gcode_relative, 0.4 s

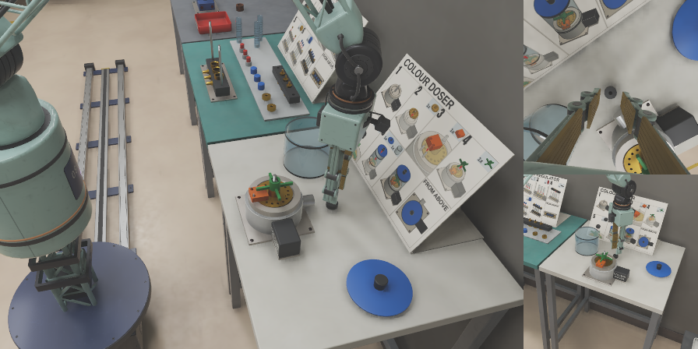R 777 -312 71, 0 0 -100, -65 -76 0, 44. Base. Camera 426 -978 786, 18 71 -68, 97 -24 1

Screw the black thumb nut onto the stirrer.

G91 G1 X0.4 Y-0.1 Z-12.2 A0.1 B0.2 C0.5 S43.7
